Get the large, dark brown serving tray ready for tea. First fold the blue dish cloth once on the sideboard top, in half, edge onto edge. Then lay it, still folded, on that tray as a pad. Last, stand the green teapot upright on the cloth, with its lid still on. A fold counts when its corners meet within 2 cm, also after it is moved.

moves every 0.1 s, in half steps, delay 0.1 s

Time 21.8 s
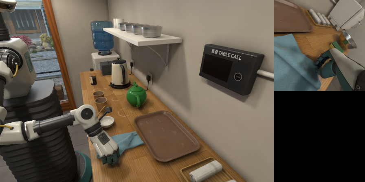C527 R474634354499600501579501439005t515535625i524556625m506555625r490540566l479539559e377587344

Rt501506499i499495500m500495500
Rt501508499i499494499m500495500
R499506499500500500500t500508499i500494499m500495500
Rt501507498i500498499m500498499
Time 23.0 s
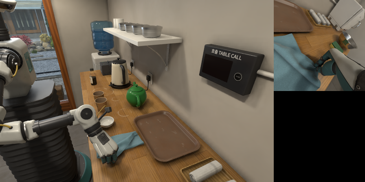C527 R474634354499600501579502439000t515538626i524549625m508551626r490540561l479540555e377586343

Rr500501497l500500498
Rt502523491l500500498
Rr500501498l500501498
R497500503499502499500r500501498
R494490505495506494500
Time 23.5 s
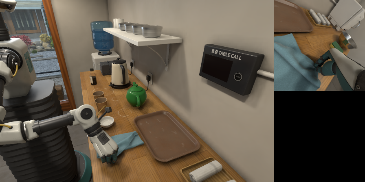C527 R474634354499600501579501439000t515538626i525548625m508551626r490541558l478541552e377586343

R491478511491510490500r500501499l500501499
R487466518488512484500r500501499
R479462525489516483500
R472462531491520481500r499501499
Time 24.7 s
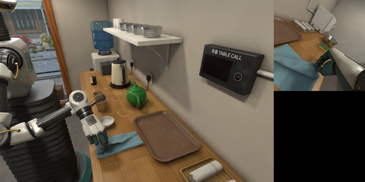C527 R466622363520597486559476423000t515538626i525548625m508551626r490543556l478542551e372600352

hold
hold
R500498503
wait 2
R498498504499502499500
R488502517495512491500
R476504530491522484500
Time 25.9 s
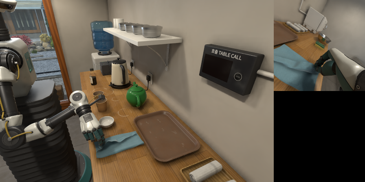C527 R460625370530592473540463416000t515538626i525548625m508551626r490543556l478542551e365621378

R472528531482506489500
R476526527485504492500
R484516518490502495500
hold
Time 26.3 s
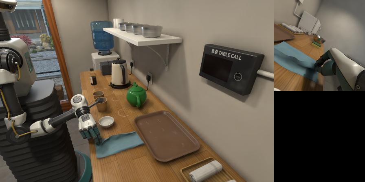C527 R455630375534586462533451419000t515538626i525548625m508551626r490543556l478542551e358626390

hold
hold
hold
R500496503
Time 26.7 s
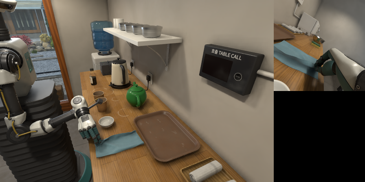C527 R455631375534585461533450420000t515538626i525548625m508551626r490543556l478542551e357626390

Ri497493497
Rt501513495i498501500m498498497r500499502l500499501
Rt500495498i500515501m500513499r500498506l501498505
Rt500481499i500524501m499522500r501497507l501497506
Rt500478500i501524500m499520500r500499507l501498507
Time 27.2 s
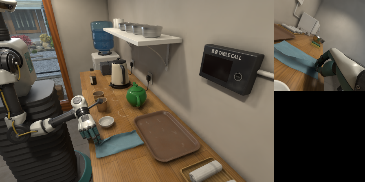C527 R455631376534585461533450420011t515535624i524560626m508561625r490540561l478540555e358626390

Rt500483500i499516499m499515500
Rr500501503
Rt500499500i499502500m500503500r500500502l500500501
hold
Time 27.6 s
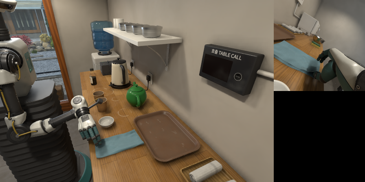C527 R455631376534585461533450420043t515518624i523576625m507576625r490540566l478539559e358626390

hold
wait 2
R499500499514494515500
R496502496526486528500
R496502493534480537500
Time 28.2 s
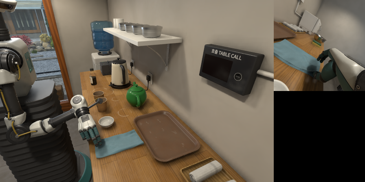C527 R455631375528591470540460417042t515519625i523576625m507576625r490540566l478539559e360624385

R495502494535480538500
R497502497534482540500
R494502503531482537500
R491500517522488524500
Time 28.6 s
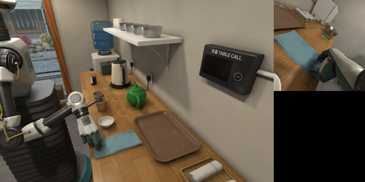C527 R453633375506600494557492418042t515519625i523576625m507576625r490540566l478539559e367614366

R486498529511496512500
R486498538504500504500
R487496536
R489500532
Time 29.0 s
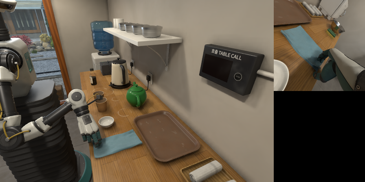C527 R450633381500600500559500419042t515519625i523576625m507576625r490540566l478539559e368616371

R489502529
R491502525501500501500
R491502522
R494500514
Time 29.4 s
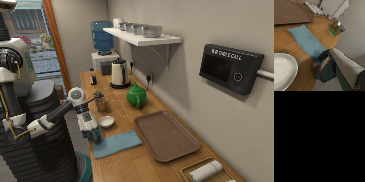C527 R448634386500600500559500419042t515519625i523576625m507576625r490540566l478539559e367621379

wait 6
R499498501
hold
hold
hold
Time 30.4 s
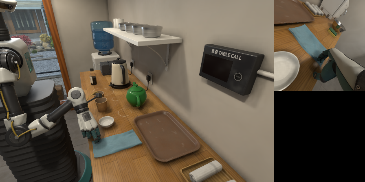C527 R448634386500600500559500419042t515519625i523576626m507575625r490540566l478539559e366621380

R508472500492500494500
R519444496482498487500i501499500
R533422491478492482500
R543418485478486482500
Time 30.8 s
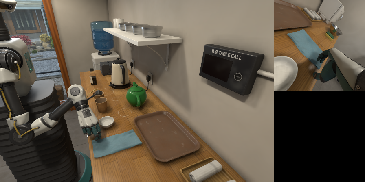C527 R452625385507599491560489421042t515519625i524575626m507575625r490540566l478539559e370622383

R553416478479480484500
R558416474482478484500i499500500
R562416473489476488500
R563414471495476494500
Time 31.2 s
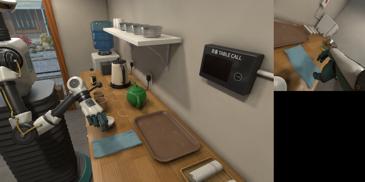C527 R464609379519596482569474433042t515519625i524575626m507575625r490540566l478539559e379615374

R563414471499476499500
R563412471499476499500
R562414473500476500500
R559418475501478499500
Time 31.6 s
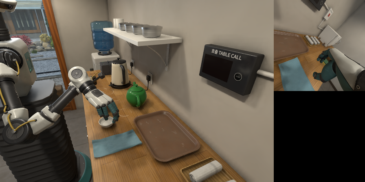C527 R477592373522596484579473446042t515519625i523575626m507575625r490540566l478539559e389597358

R537446485501486499500
hold
R501494504
hold
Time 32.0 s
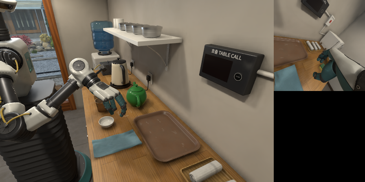C527 R482586371523596486583473450042t515519625i523575626m507575625r490540566l478539559e392590354

hold
hold
R511504515502480509500t500506500i500495500m500495500
R523508528506460519500
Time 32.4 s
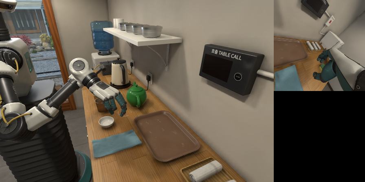C527 R482586372522597488585475454040t515519625i523574626m507575625r490540566l478539559e392589354

R530508535508448523500i500495500m500495500
R528506537508446520500t500504499
R526506534505444517500t500508498i500496499m500496499r500500498l501501499
R521506529502444514500t499500500i501500500m500499500r500500501l501500500
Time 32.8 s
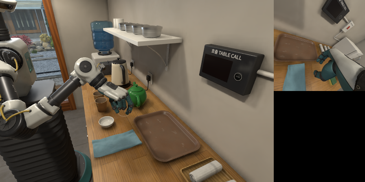C527 R488589378510599498599490487028t515527624i523569625m507569625r490540566l479539559e395585354

R520506528500442511500r500500501
R519504526500442508500t500496501r500500501l500500501
R519504523500442508500i500501500
R518504522500448508500
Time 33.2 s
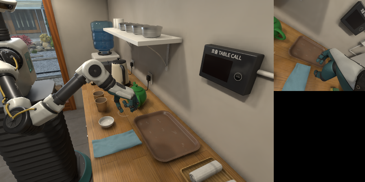C527 R492591383502600500596498527029t515525624i524569625m507569625r490540566l479539560e401584358

R509502516500466506500
R502498509499484501500
hold
hold
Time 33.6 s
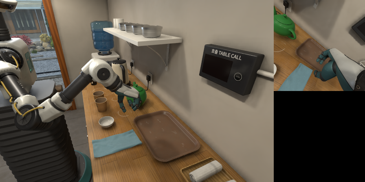C527 R493591385500600500591500542030t515525624i524570625m507569625r490540566l479539560e405584362

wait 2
R497496503
hold
R496494501
hold
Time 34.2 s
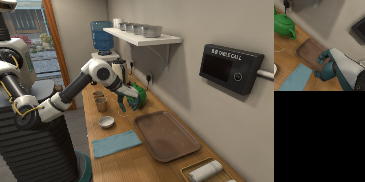C527 R493591385500600500591500542030t515525624i524570625m507569625r490540566l479539560e405584362

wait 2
R497500503
R497512503e499512496
R497526503e499526493
R499542501e499540490
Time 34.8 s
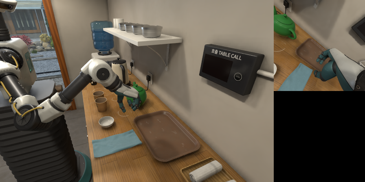C527 R493593385500600500591500542030t515525624i524570625m507569625r490540566l479539560e404587362

R499550501e496544487
R499554501e495544486
R497546500500500500500e498540486
R497542500e499538487
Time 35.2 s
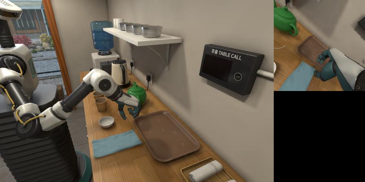C527 R493604385500600500591500542030t515525624i524570625m507569625r490540566l479539560e404596359

R496540501e498538486
R497542503e499536484
R497540503e499534484
R497542500e496532481
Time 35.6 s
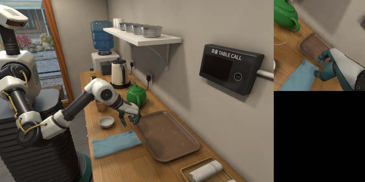C527 R493614385500600500591501542030t515525624i524570625m507569625r490540566l479539560e403604356

R497540500e496530481
R496538501e497526479
R496528501e498520477
R496516501e498512480
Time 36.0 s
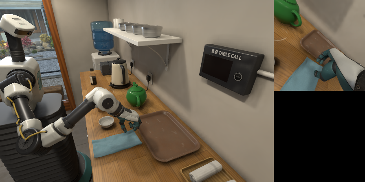C527 R493623385499600500591501542030t515525624i524570625m507569625r490540566l479539560e402609352

hold
hold
hold
hold
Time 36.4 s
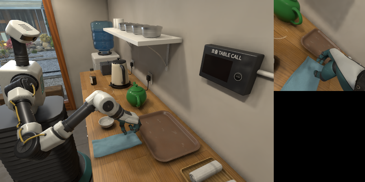C527 R493624385500600500591500542030t515525624i524570625m507569625r490540566l479539560e402609351

R499500501
hold
R499512501
R499534499
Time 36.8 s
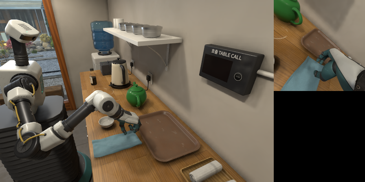C527 R493624385500600500591500542030t515525624i524570625m507569625r490540566l479539560e402610351

R499544499
R497538500
R497528503
R497524503500500500500
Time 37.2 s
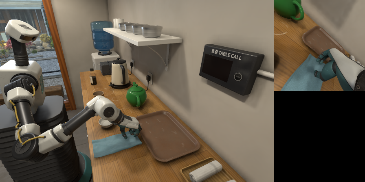C527 R493632385500600500591500542030t515525624i524570625m507569625r490540566l479539560e400612350

R499516501
hold
hold
Rt500505500i500496500m500496500
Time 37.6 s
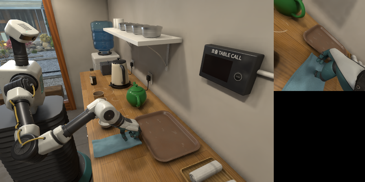C527 R493634385500600500591500542030t515525624i524569625m507569625r490540566l479539560e400613350

hold
Ri500496500m500496500
Rt500506500i500495500m500495500
hold
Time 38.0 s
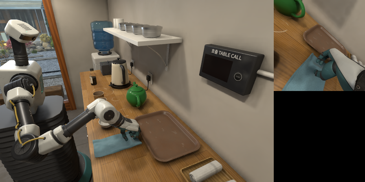C527 R493634385500600500591500542022t515528625i524565625m507564625r490540566l479539560e400613350

Rt500505500i500496500m500495500
Rt500506499i500495500m500495500
Rt500506499m500495500
Rt500506499i500495500m500495500
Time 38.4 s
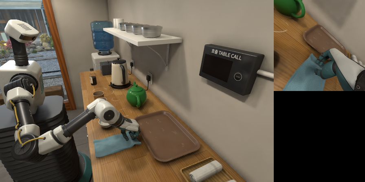C527 R493634385500600500591500542011t515533624i524560625m507558625r490540566l479539560e400613350

Rt500504500i500496500m500495500
Rt500504500i500496500m500495500
Rt500505500i500496500m500495500
Rt500506500i500495500m500499500
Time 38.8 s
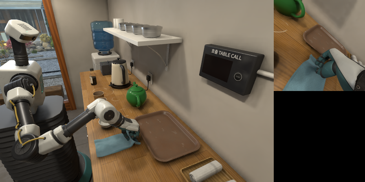C527 R493634385500600500591500542005t515535625i524556625m507554626r490540566l479539560e400613350

Rt500501500i500495500
Ri500495500
Rt500499499i499495499
Rt500506498i499498499m499498499
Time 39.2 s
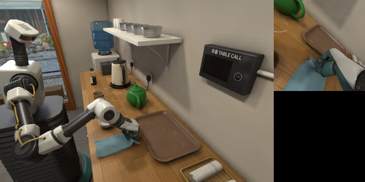C527 R493634385500600500591500542001t515536625i524550626m507554625r490540566l479539560e400613350

Rt501513496i498497498m499495498r500500498l500500498
Rt502520494i498494497m499493497r500500497
Rt502521493i498492497m499492496l501500497
Rr500500497
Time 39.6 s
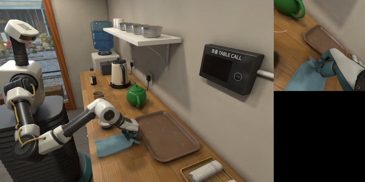C527 R493634385500600500591500542000t515538625i524551625m506553625r490540564l479539557e400613350

Rr500500497l501501497
hold
Rr500500497l500500498
Rr500500497l500500498
Rl500500498
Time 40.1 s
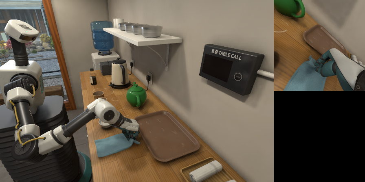C527 R493634385500600500591500542000t515538625i524551626m506553625r490540560l479540554e400613350

R496500501r500501497l500501498
R494488500l500501498
R494472500500500500500
R496454501500500497500r500501499l500501499
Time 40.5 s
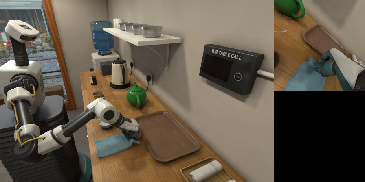C527 R493633384499600500591501542000t514539625i524551626m505553625r490541557l478541552e400611349

R500440503502500493500
R503434506505500490500r500501499
R504446504r499501499
R503472503502500496500
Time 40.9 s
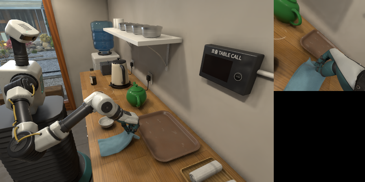C527 R494621385504600502591495542000t514539625i524551626m505553625r490542556l478542551e400606348

R500492503501500499500r499501499
hold
hold
R527492500502502496500r500501500
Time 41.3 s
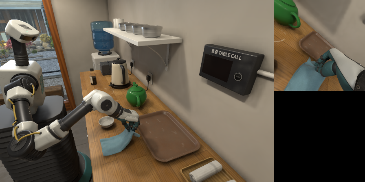C527 R494621385505600503591495542000t514539625i524551626m505553625r489542556l478542551e401606348

R557490499502502493500
R573490503505502493500
R576490503503504492500
R573488503503506489500
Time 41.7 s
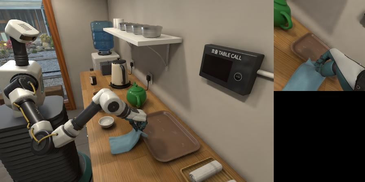C527 R507619385509599505591489540000t514539625i524551626m505553625r490543556l478542551e413616365

R572490501502506487500
R572490499502510482500
R574492500504512478500
R574494500504514475500
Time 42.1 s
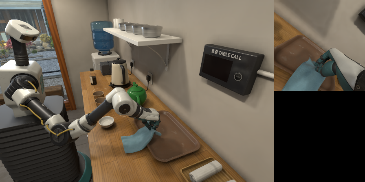C527 R523618385520598507592479534000t514539625i524551626m505553625r490543556l478542551e422616377

R575494502505516473500
R575496502505518470500
R575494502507518469500
R575494502505516470500
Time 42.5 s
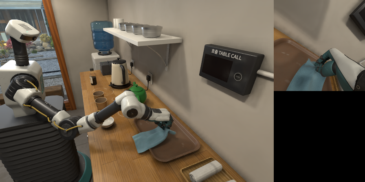C527 R539618385538592508589461523000t514539624i524551626m505553625r490543556l478542551e427615386

R576494500505516470500
R575496502505518470500
R572496504507516472500
R553492522505504485500
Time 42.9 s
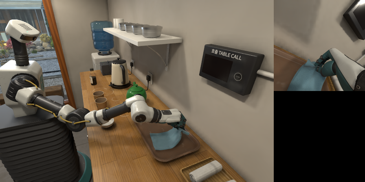C527 R555617385555583507582444512000t514539624i524551626m505554625r490543556l478542551e432608395

R528488537500492497500
R497488547495480510500
R473492547494472517500
R460494542489466518500
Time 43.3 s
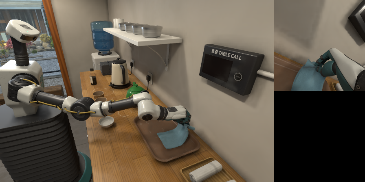C527 R558616394551585512583448522000t514539624i524551626m505554625r490543556l478542551e436599400

R458498534487466515500
R458504528485464511500
R458508525486464508500
R459510524483464505500
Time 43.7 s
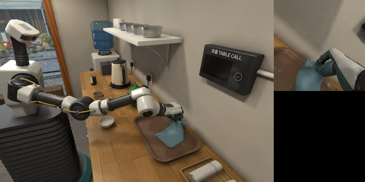C527 R550618400540591514578458546000t514539624i524551626m505553625r490543556l478542551e436598398

R460510521483464505500
R460510521483464505500
R462506518484466504500
R473504514491476502500
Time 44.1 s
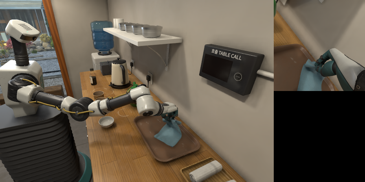C527 R543621403534593512565467568000t514540624i524551626m505553625r490543556l478542551e436598397

R486498505496490501500
hold
hold
R494496503
